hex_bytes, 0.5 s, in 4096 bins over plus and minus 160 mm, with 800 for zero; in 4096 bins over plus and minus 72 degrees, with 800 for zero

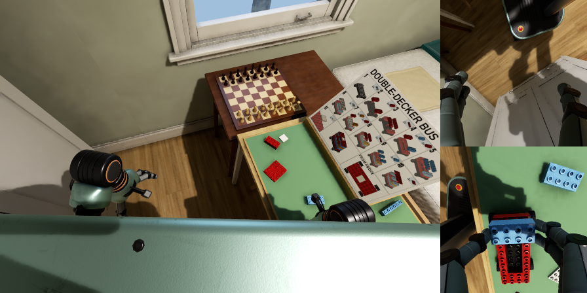R 308 725 73, 1 100 1, 95 -1 31, 57, tips 0 -39 145, 12 35 146, -12 35 146. L -253 620 149, 0 100 0, -38 0 -92, 126, tips 0 75 145, 12 -74 147, -12 -74 147. Base. Camera 817, 0 89 46, 100 0 0

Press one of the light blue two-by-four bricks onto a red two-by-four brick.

80E7F885B800800800AA6800800800800800800800800800800800800800800800000800800800800800800800800800800800800
